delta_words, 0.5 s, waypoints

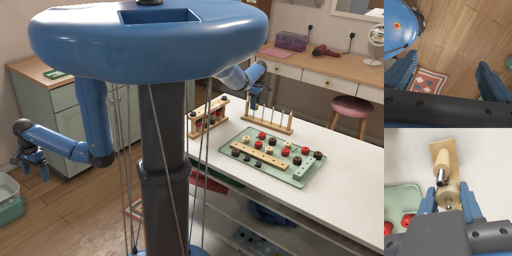R 361 870 1680, 0 100 0, 58 0 82, 38. L -623 904 1103, 0 100 0, -90 0 43, 94. Base. Camera 1768, 1 52 86, 100 -2 0

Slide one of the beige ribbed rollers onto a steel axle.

R down 29 near 1 tipaway 0 close 10 L right 0 B500500500
